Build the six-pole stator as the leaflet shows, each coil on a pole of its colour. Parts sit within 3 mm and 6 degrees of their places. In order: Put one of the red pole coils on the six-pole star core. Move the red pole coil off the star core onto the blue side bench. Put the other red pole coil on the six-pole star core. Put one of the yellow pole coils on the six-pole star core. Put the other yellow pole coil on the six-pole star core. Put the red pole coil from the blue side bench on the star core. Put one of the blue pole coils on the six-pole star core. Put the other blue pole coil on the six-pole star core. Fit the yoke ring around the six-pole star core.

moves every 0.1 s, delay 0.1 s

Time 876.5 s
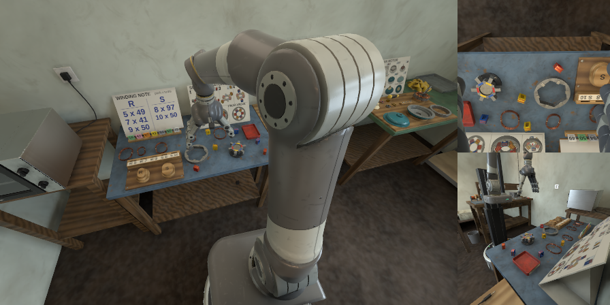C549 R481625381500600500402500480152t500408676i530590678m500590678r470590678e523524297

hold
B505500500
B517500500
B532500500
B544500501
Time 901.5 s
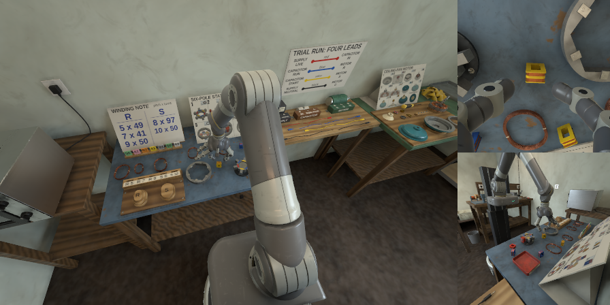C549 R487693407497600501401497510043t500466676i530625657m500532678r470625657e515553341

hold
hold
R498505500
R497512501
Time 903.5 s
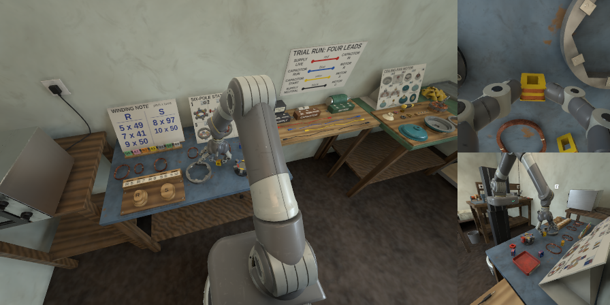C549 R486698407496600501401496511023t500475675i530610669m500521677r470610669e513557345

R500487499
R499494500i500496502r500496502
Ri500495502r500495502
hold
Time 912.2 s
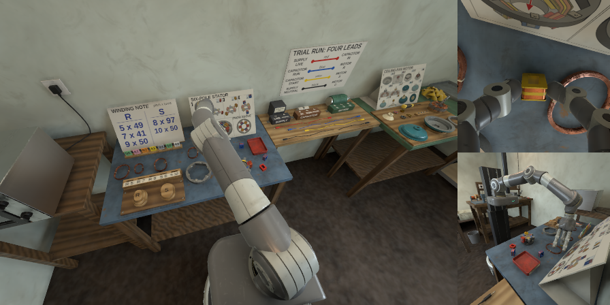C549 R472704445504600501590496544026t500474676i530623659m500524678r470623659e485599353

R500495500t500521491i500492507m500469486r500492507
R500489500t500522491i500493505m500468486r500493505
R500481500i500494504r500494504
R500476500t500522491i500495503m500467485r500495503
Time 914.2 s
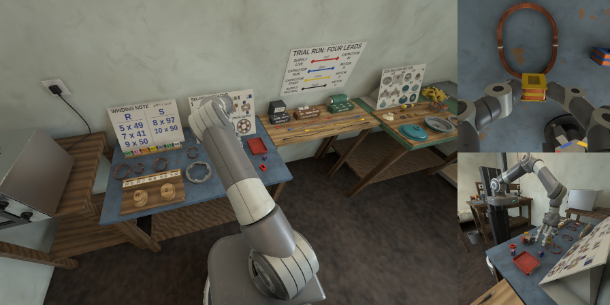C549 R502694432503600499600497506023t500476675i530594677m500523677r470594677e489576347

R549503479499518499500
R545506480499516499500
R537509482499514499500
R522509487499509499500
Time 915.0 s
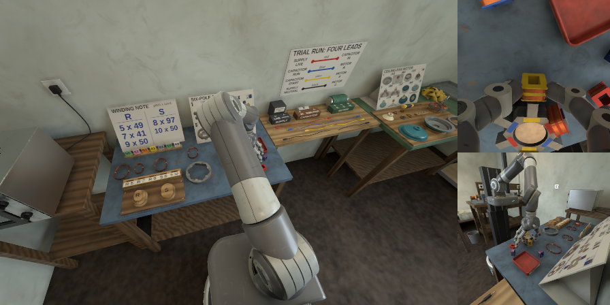C549 R526699419503600497597497474023t500476675i530594677m500523677r470594677e495572348

R499500496500499499500
R499499493
R499499494500500499500
R499499496
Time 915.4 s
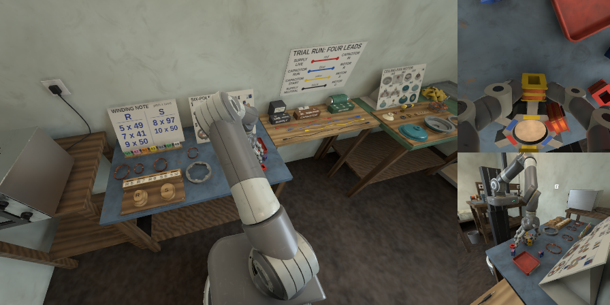C549 R526699418503600497597496475023t500476675i530594677m500523677r470594677e494571347

R498500495
R498500494
hold
R499500499
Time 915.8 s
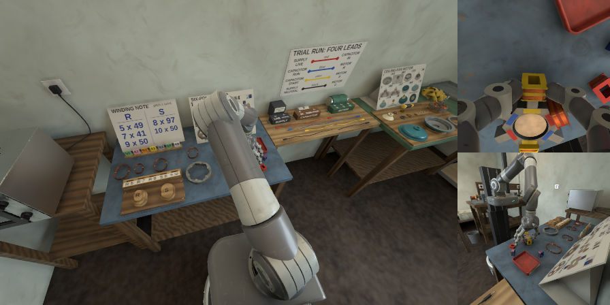C549 R525699415504600497597495475023t500476675i530594677m500523677r470594677e492570345

hold
hold
R499500496
R498500493
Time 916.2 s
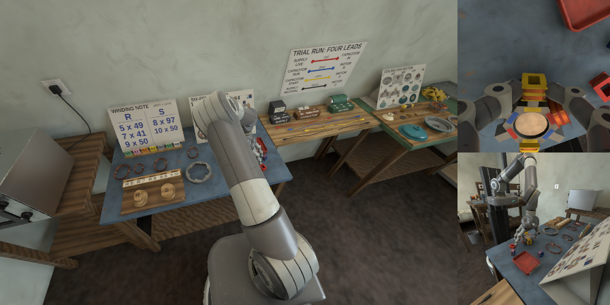C549 R525699415504600497597495475023t500476675i530594677m500523677r470594677e492570345

R497500492
R498500494
R498500495
R499500497t500517494m500475490
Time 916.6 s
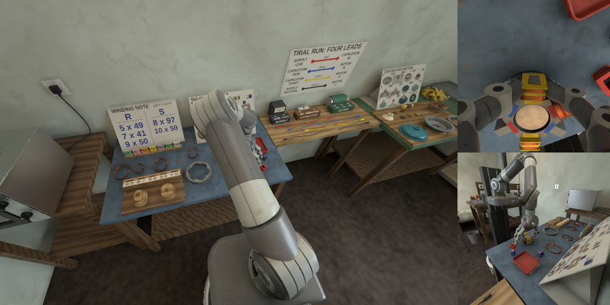C549 R524699412504600497597495475023t500476675i530594677m500523677r470594677e491568344

Rt500506498m500491497
R500499499t500499500m500501500
Rt500498500m500502500
Rt500497500m500502500
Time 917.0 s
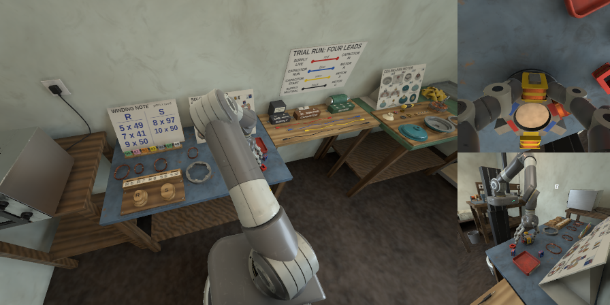C549 R524699411504600497597495475027t500475675i530594677m500525678r470594677e491568343

Rt500497500m500502500
hold
hold
R499494499
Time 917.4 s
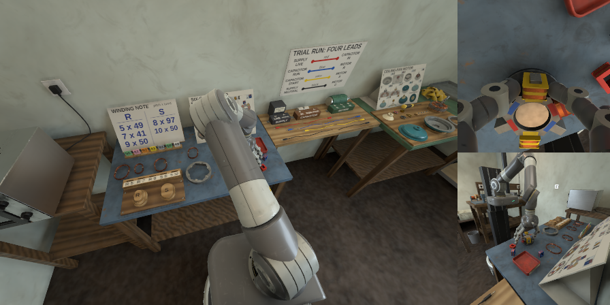C549 R524699411504600497597495475031t500472675i530594677m500527678r470594677e491568343

R500487499500500501500
R504482498502497502500
R510482496504494504500t500498500i500506497m500501500r500506497
R517489493507488507500i500517491m500502500r500517491
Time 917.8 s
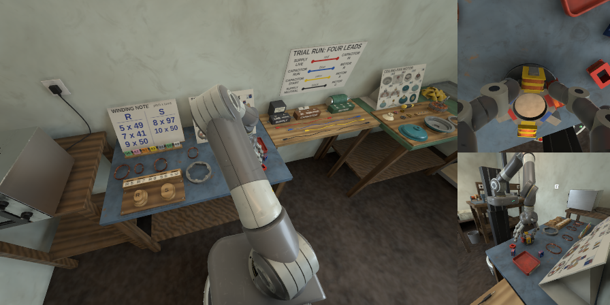C549 R525692410501600500598499479033t500471675i530595676m500527678r470595676e495561340

R524496490510483510500t500498500i500523486r500523486
R525500489512483510500t500497500i500521486m500503500r500521486
R522501490512485507500i500514490r500514490
R519502490512487505500i500508493r500508493
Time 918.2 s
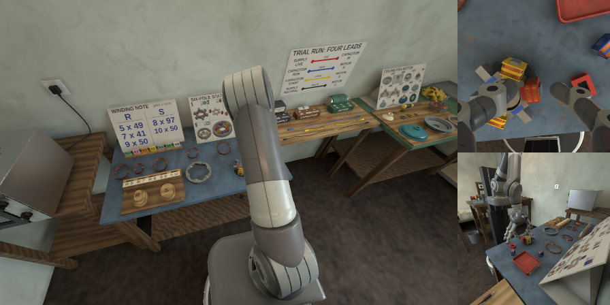C549 R535692406487598515599513506038t500468676i530620661m500530678r470620661e516549338

R518503491512488505500t500498500i500504496m500502500r500504496
R518503493511489503500i500503497m500501500r500503497
R516503494511491501500e538494494
R513504494511492501500i500505496r500505496e537497494
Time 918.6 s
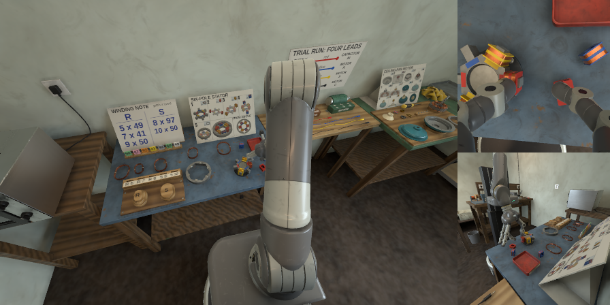C549 R541693404479594527596514523041t500467676i530620661m500531678r470620661e532545336

R513504494511492500500i500505496r500505496e539499493
R515504494511492500500t500499500m500501500
R513504494511492500500i500501499r500501499
R512504494511493499500i500501499r500501499
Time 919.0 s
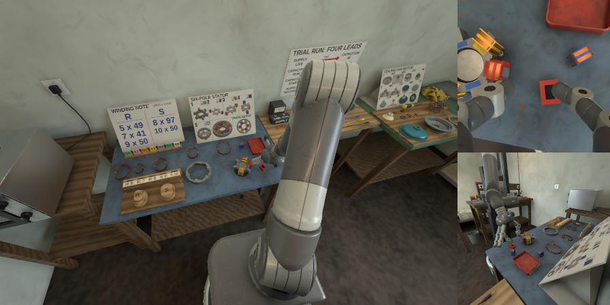C549 R548695401476588540592509537042t500466676i530624658m500532678r470624658e548545333

R512504494511493499500
R513505494511493499500i500502498e508507506
R511507496510495498500r500502498e503509510
R507509498507497498500e505510509
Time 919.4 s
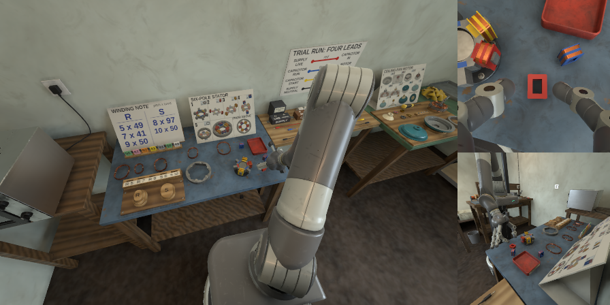C549 R553697399473581551588500547043t500466676i530623659m500532678r470623658e556547333

R505507498504498499500e505508506
R503503499
hold
hold
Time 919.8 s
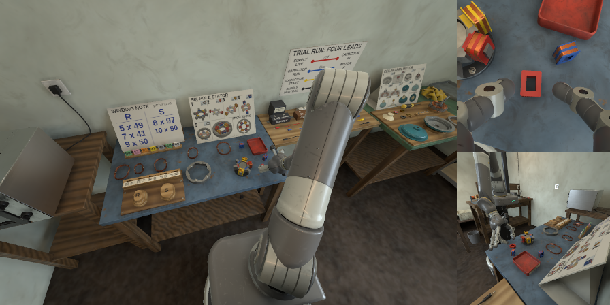C549 R555699399472579555587496549043t500466676i530623659m500532678r470623659e558550336

hold
R499504500
R499510500
R500519500
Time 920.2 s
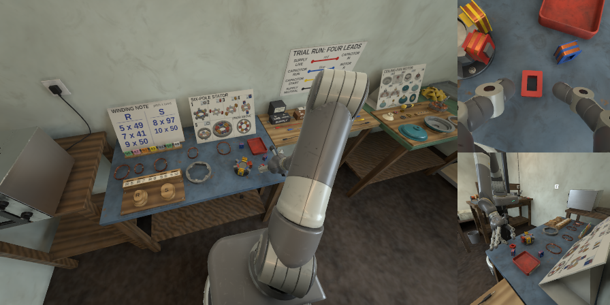C549 R554701399472579555587496549043t500466676i530623659m500532678r470623659e558551337

R500523500i500502498r500502498
R500519500t500504499i500501499m500493498r500501499
R500512500t500503500i500502498m500497500r500502498
R500506500t500511500m500489500
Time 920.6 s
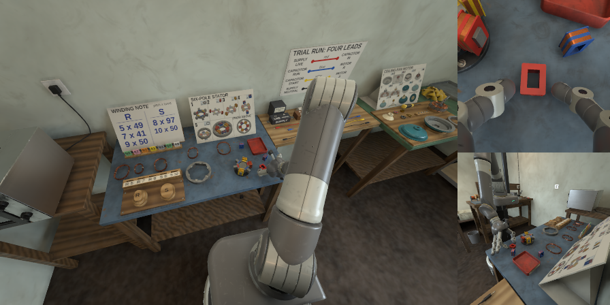C549 R555709399472579555587496549039t500467675i530622660m500529677r470622660e559558342

Rt500506499i500502498m500492498r500502498
Rt500515496i500498501m500479493r500498501
R501503501t500524491i500495504m500468485r500495504
Rt500525491i500493506m500470487r500493506
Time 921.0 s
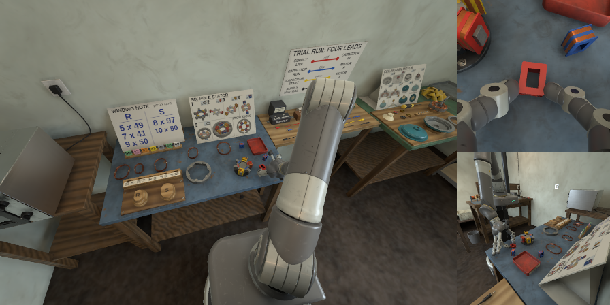C549 R554710399472579555587497549025t500472675i530617664m500520676r470617664e560559344

Ri500494504r500494504
R501501501t500523492i500496503r500495504
R501497501i500496503r500494504
R500492500i500494504m500470486r500492505
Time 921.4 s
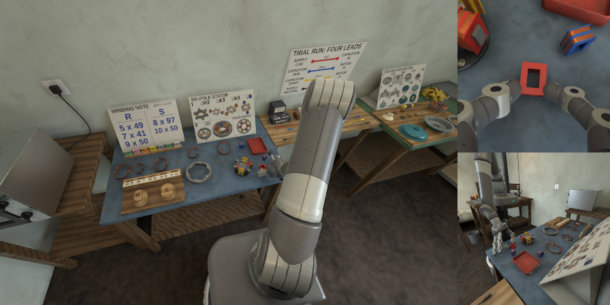C549 R555710399472579555587496549024t500474675i530611668m500521676r470613667e559559343

R499482500t500519493i500497502m500472488
R499476500t500513496i500498501m500480493r500493504
R499479500t500508498i500498501m500488496r500492504
R500487500
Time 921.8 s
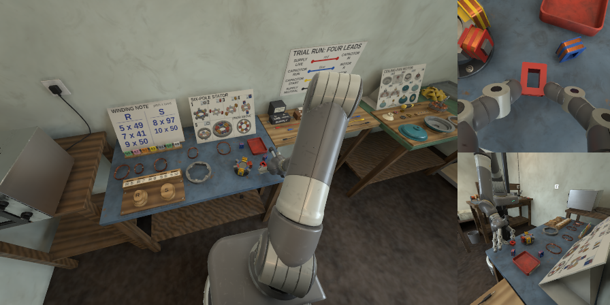C549 R554701399473579555587496549024t500474675i530606671m500522677r470603673e557551338

R500494500i500497502m500487495r500495503
R500498500i500497501r500495502
hold
Rr500498500
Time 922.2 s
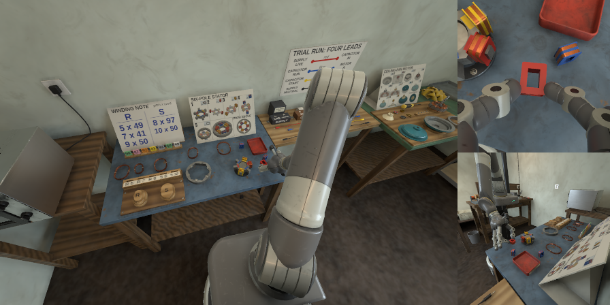C549 R554699399473579555587496549025t500473675i530603673m500522677r470597676e556550336

R500499500i500496502r500499500
R499496500498498499500i500495503
R498491501496497497500e496490491
R496486501494495494500t500510497i500497501m500485495e491485486
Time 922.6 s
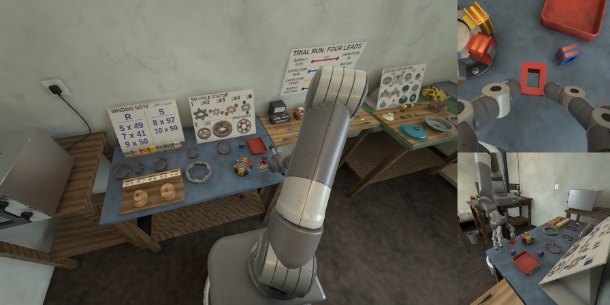C549 R554698399472581552586496551025t500473675i530599675m500522677r470595676e556549336

R494483501491493492500i500499500e484483485
R494481501491492491500t500513496m500482493e474484489
R491483502491491490500t500515495i500498500m500478491e463487494
R488485502490490490500t500517494m500475489e459492497
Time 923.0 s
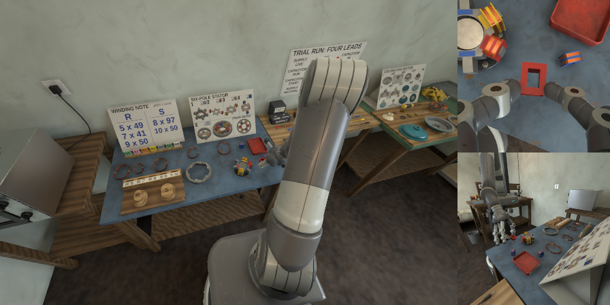C549 R552691399478589540579493561025t500474675i530597676m500521677r470595676e549542330

R487486503490490490500t500519493m500471487
R485486502491489489500t500521492m500468485
R480489500490487487500e459499498
R475491500489486486500t500523491m500467484e461502498
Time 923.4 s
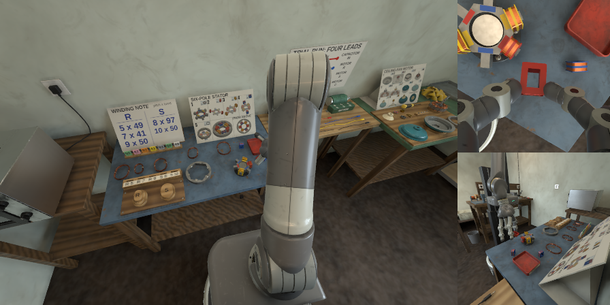C549 R545685399487596524567491574024t500474675i530594676m500521677r470595676e531539329

R473493500490484485500e461504498
R468495498491482481500e458505495
R462497496493480478500e455506493
R458500495495478476500e450508490
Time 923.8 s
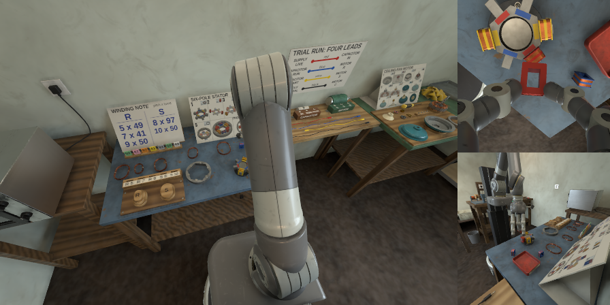C549 R531681398512599509539487591023t500474675i530594676m500521677r470595676e510541326

R456503495497477474500e446513489
R454506493497478473500e445518489
R453506493497479473500e446523490
R455507493495479472500e443531490
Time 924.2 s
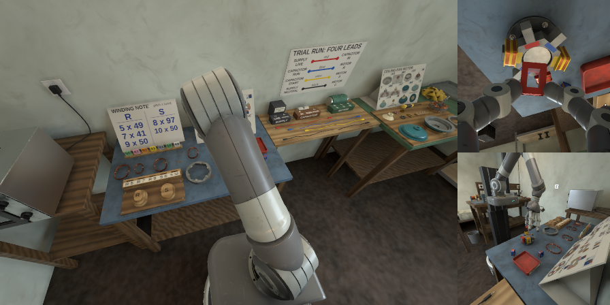C549 R515682396541590513505484599023t500474675i530594676m500521677r470595676e493545323

R459510494494481472500
R468516495494485476500
R479522496494488481500
R492528499495492487500t500520493i500500501m500470487r500499501
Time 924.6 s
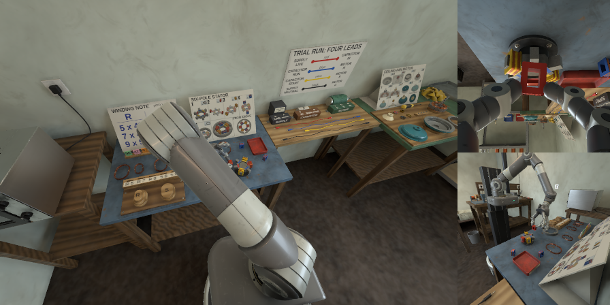C549 R500687395567571520475496597023t500474675i530594676m500521677r470595676e471560319

R501530501497495492500t500515495i500498501m500478491r500497501
R506524502498497496500t500509497i500497502m500486495r500496502
R507516502t500512496i500498501m500482493r500499501
R505508501t500515495i500501500m500478491r500501500
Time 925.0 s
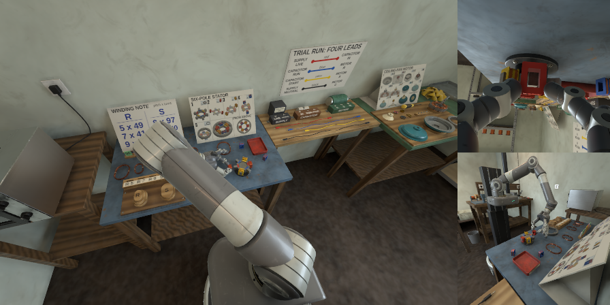C549 R500699395574564522468504595024t500474675i530592677m500522677r470592677e461576322

R502502500t500510497i500501500m500485495r500501500
Ri500501499r500500499
Rr500501499
R500500500501501500500
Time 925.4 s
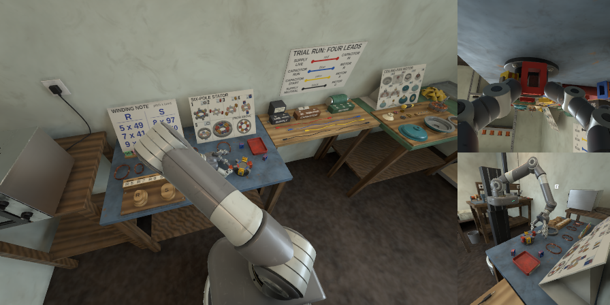C549 R501700395573564522468504595025t500474675i530593677m500522677r470593677e461576322

R500500502502503499500
R501499503502504497500
R503499502
R503500501501501499500
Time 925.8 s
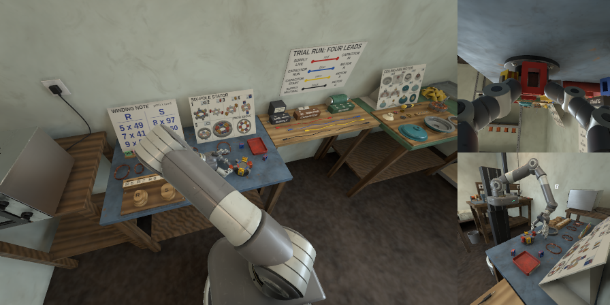C549 R501699396576562520472503596025t500474675i530594676m500522677r470594676e460579323

R504500500
R504500501
R505500501
R506500501
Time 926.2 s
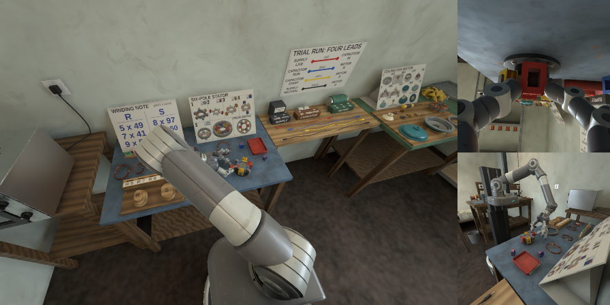C549 R503699396576562520473502596025t500474675i530594676m500522677r470594676e460579323

hold
hold
R500500500
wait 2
R504500501
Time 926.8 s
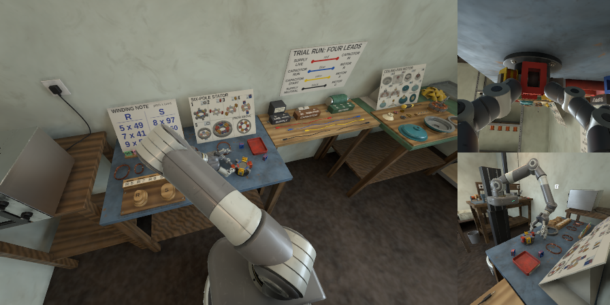C549 R504700397576562520473502596025t500474675i530594676m500522677r470594676e461579323

R507500502
R508500502
R507500502
R505500501
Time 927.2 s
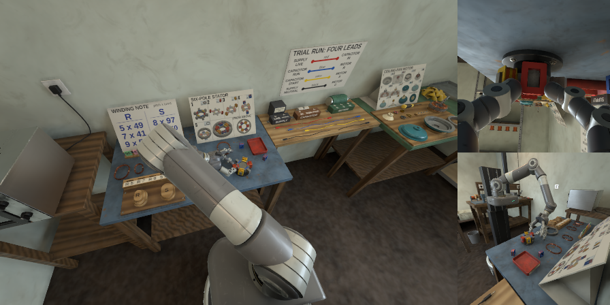C549 R507700397576562520473502596025t500474675i530594676m500522677r470594676e461579324

R504500501t500507498m500488496
Rt500502500m500496499
Rt500499500m500501500
Rt500498500m500502500
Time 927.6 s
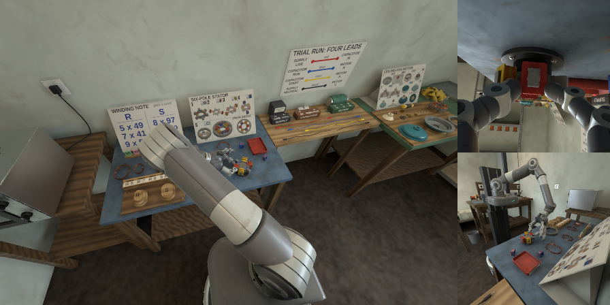C549 R508700398576562520473502596026t500473676i530594676m500523677r470594676e462578325

Rt500497500m500503500
hold
Rt500497500i500502499m500502500r500502499
Rt500497500
Rt500497500
hold
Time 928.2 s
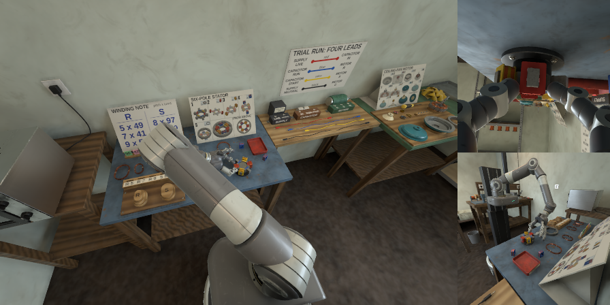C549 R508700398576562520473502596032t500471675i530595676m500526677r470595676e462578325

hold
hold
hold
R499493499
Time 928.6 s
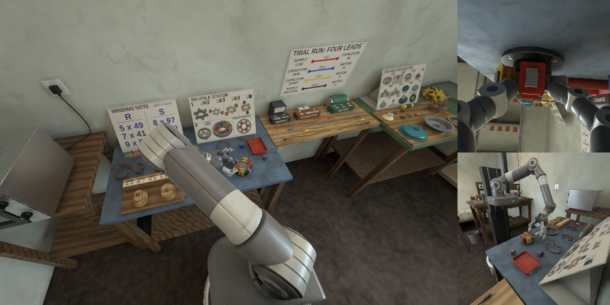C549 R508700398576562520473502596033t500470675i530595676m500526677r470595676e462578325

R499486499500500501500
R504482501501501503500t500500501i500506498m500501500r500506497
R511482505503503506500i500517491m500502500r500515492
R523487509505508512500i500520488r500517491
